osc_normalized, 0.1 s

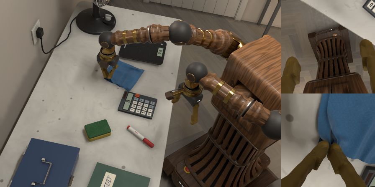R 510 -468 773, -3 3 -100, -57 82 4, 1. L 426 -62 920, 0 0 -100, 0 -100 0, 100. Camera 1096 444 1965, -42 -48 -77, -82 56 10

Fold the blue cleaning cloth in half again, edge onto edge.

[-0.027, 0.006, 0.013, -0.007, -0.005, -0.002, 1.00, 0.000, 0.000, 0.000, 0.000, 0.000, 0.000, -1.00]
